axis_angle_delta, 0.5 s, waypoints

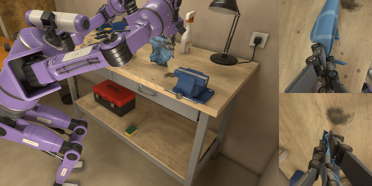R 736 22 1059, 15 32 -93, -95 -22 -23, 1. L 615 150 1059, 43 -4 -90, -30 -95 -10, 0. Camera 516 -917 1397, 5 83 -55, 100 -6 0

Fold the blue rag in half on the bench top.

right position: 2.0 0.6 5.2; rotation: 0.65 -0.73 0.21 6.7; gripper: 0.5
left position: 1.5 0.8 5.1; rotation: 0.76 -0.64 0.06 7.6
